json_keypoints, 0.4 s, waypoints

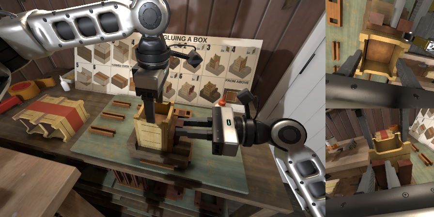R 355 30 161, 0 98 -18, 100 0 1, 23. L 382 106 186, -1 0 -100, -100 -1 1, 72. Base. Head 14 42. Camera 118 20 430, 72 18 -67, 24 -97 0
{"right": {"points": [355.3, -88.4, 182.6, 333.9, 29.5, 160.3, 376.7, 29.6, 160.7]}, "left": {"points": [383.9, 105.8, 305.7, 336.0, 105.3, 186.4, 428.5, 106.2, 185.1]}, "base": [0.0, 0.0, 0.000], "head": [0.244, 0.732]}

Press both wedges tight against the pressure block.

{"right": {"points": [357.8, -88.1, 181.2, 347.6, 29.9, 159.2, 367.6, 29.9, 159.2]}, "left": {"points": [385.4, 106.3, 279.0, 337.3, 105.6, 159.6, 430.5, 106.5, 158.5]}, "base": [-0.1, 0.0, 0.000]}
